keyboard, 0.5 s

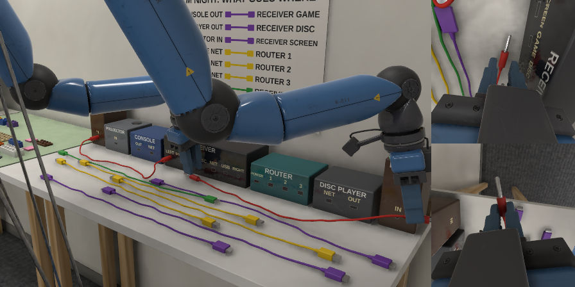R 348 331 674, 23 97 -9, -33 -1 -94, 13. L -61 384 1058, 12 97 20, 68 -23 70, 22. Base. Camera 426, 0 29 96, 100 0 0

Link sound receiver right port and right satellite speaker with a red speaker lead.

R> x13 L> d2 f22 s1 e2 j5
